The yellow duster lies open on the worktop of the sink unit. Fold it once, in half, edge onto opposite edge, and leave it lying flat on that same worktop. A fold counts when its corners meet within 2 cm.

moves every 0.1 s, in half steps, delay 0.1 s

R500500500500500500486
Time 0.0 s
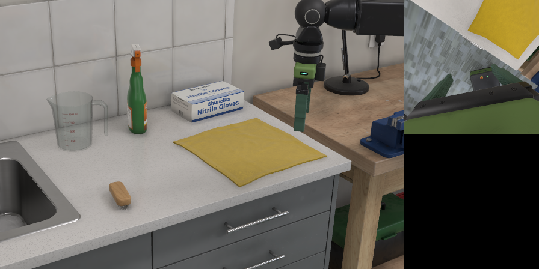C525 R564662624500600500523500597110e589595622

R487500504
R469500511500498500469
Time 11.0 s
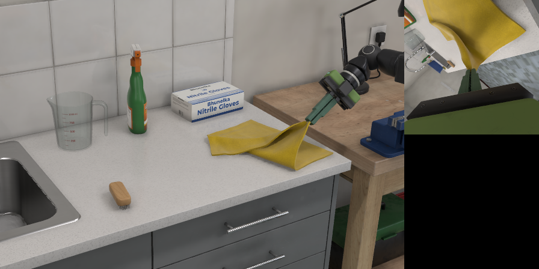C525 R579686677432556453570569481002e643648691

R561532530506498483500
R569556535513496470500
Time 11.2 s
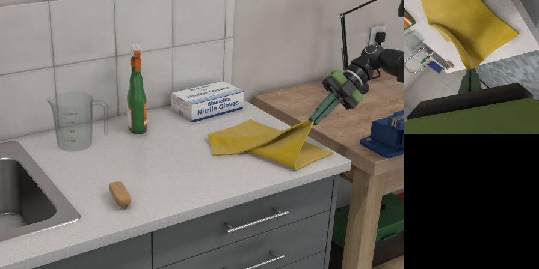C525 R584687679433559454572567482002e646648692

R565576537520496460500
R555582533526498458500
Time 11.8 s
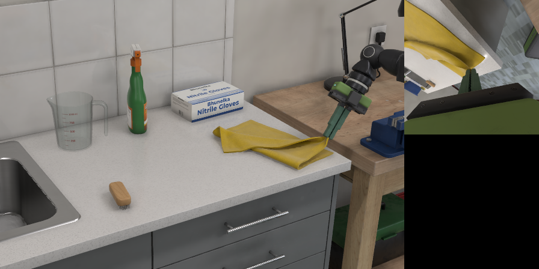C525 R595702685454581465588546492002e643648692

hold
R500502500
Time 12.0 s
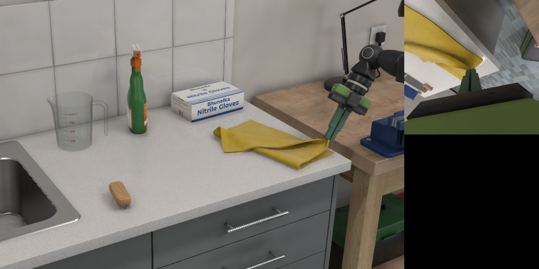C525 R595703686455583466589545493002e643648691

hold
hold
R508510503506500494500
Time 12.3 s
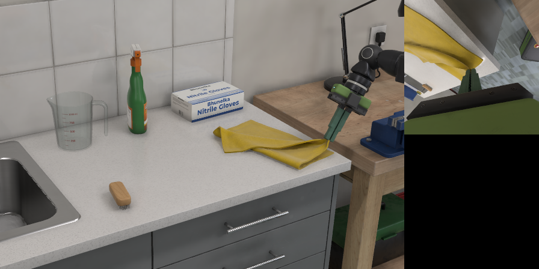C525 R595703686455583466589545493002e643648691

R514520506510500487500
R518530507516500479500
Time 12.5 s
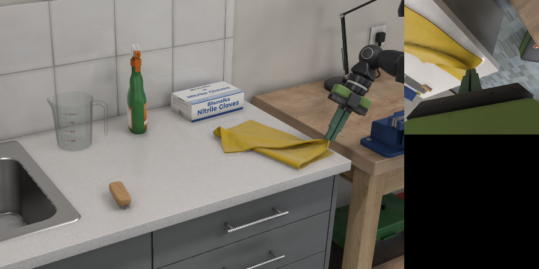C525 R596704686457584468590543494002e643648690

R518534507518500476500
R514532506518500476500
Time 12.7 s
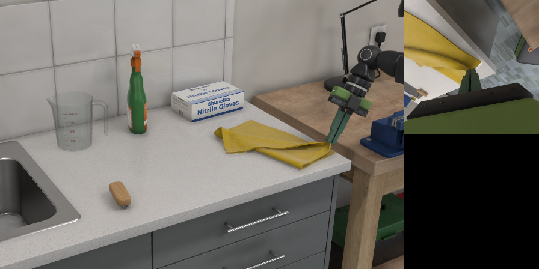C525 R598707686463588472593537495002e641648689

R508524503517500480500
R504514501510500487500
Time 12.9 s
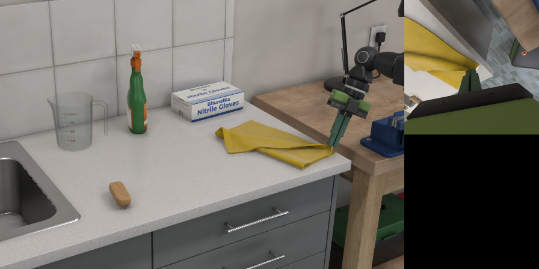C525 R599709687469592476595532497002e638648687

R503506500504500493514
R503502500500500497511
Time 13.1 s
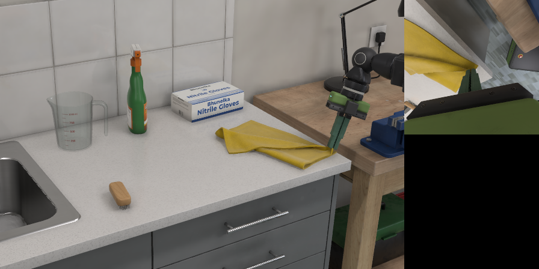C525 R599710687471593478596529498004e637648686

R506500500501500499515
R511500500
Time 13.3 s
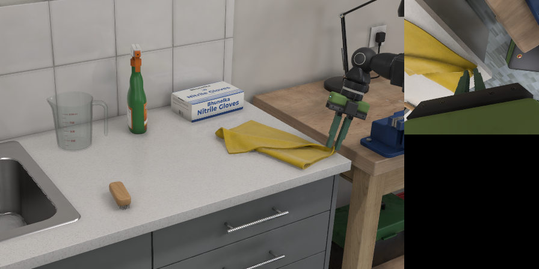C525 R599710687471593478596529498014e637648686

R517500500
R524500501
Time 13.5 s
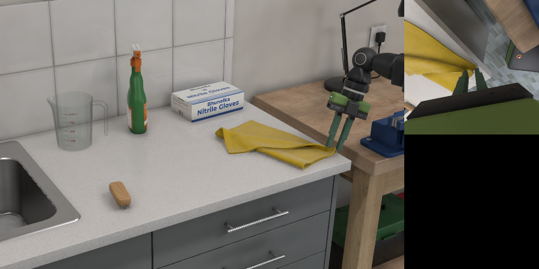C525 R600710687471593479596529498019e639648685

R530500501499498501500
R523490500490498507500
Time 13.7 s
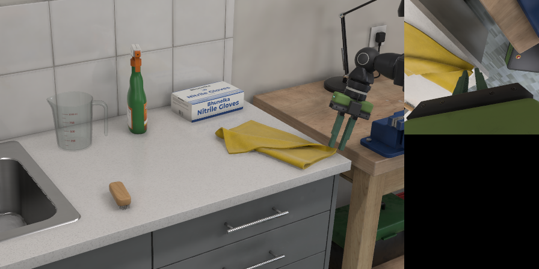C525 R603710687471593478596529498019e641648685

R510478499482498516500
R489462500476496527500
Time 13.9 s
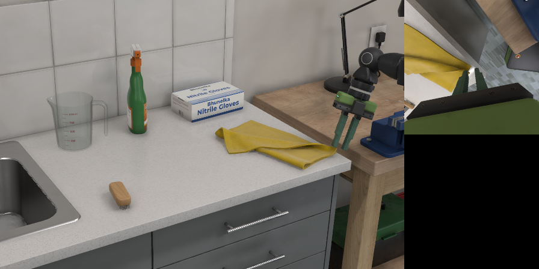C525 R604709687468591474595532497019e644648687

R466450500476494535500
R442446501487486544500
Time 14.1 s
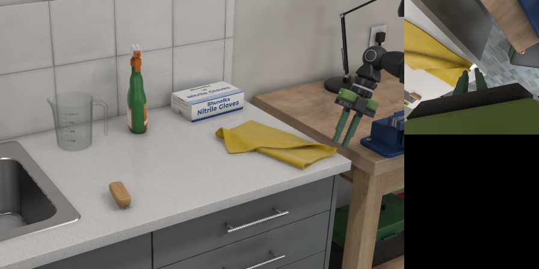C525 R602705687460586468591541496019e646648691

R421450503503478548500
R400460504517472545500
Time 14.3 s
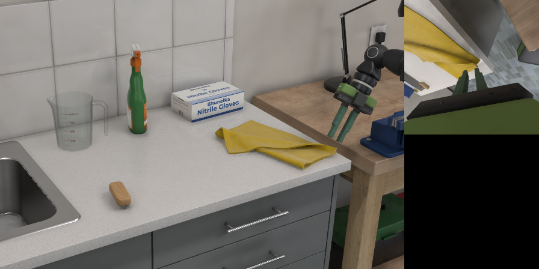C525 R596701687451580464585552500019e646648693

R381470506523468540505
R367480506525468531500
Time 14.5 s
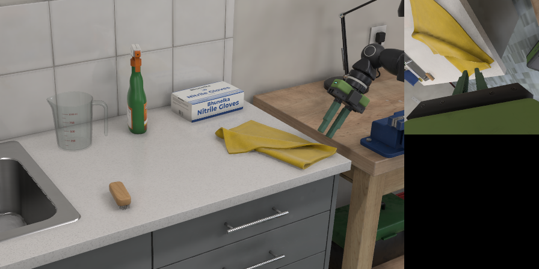C525 R587699687445576464578562511024e642648694

R360488504524468524500
R359498503525470517500
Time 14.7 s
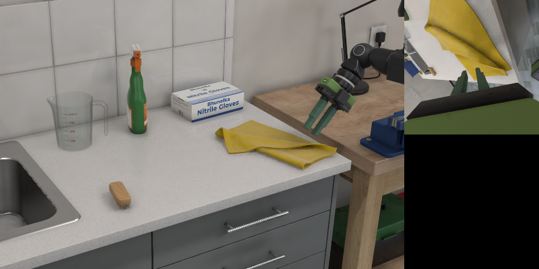C525 R576697688443574464572566523024e633648695

R359504500527470513500
R361510497527470507500
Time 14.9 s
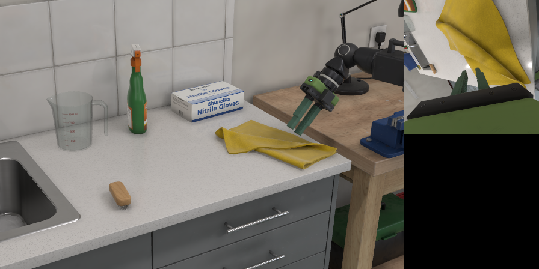C525 R564698688443574465566567534024e622648696

R361516494527472504504
R363522493530472501500
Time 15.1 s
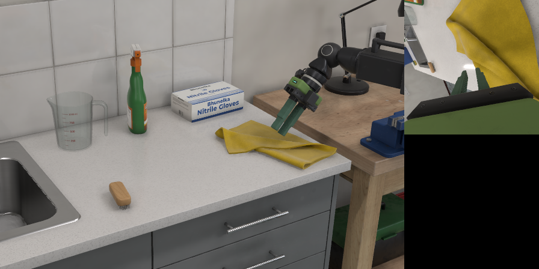C525 R553699688445576465562565544027e610648696

R367528494531470497504
R374530496533470493500
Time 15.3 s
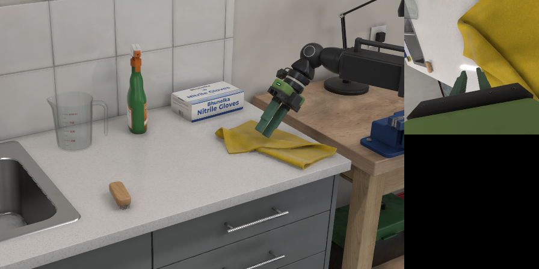C525 R542701687448579468558560555031e597648695

R384532497533470490500
R402530498528474489500
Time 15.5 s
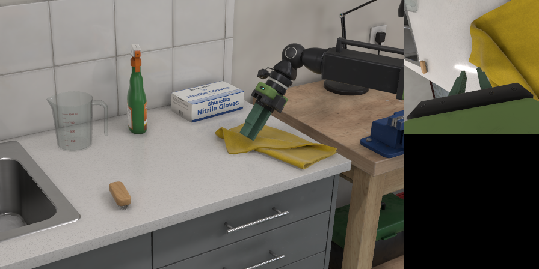C525 R532704687453583471554553565031e585648694

R424528500524478490500
R452518503516486493500
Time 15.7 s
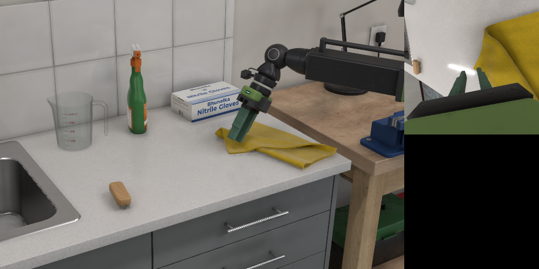C525 R525706687458587474551546572031e575648693

R476510501
hold
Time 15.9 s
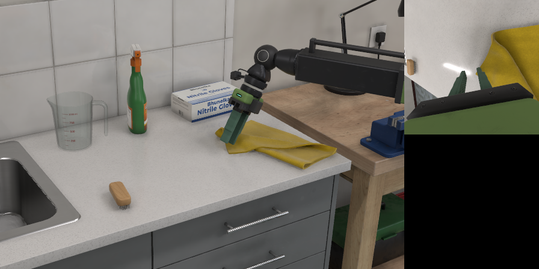C525 R522707687460588475550543575031e571648692

hold
hold
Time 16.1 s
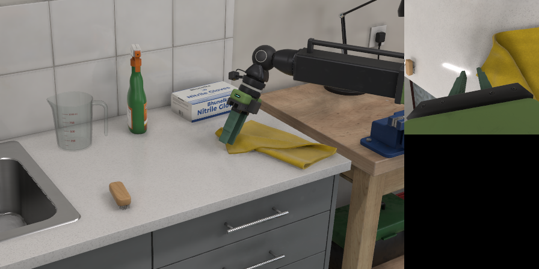C525 R522707687460588476550543575031e570648692

R506512497508494492500
R513522496518488482500
R518532493527484470500
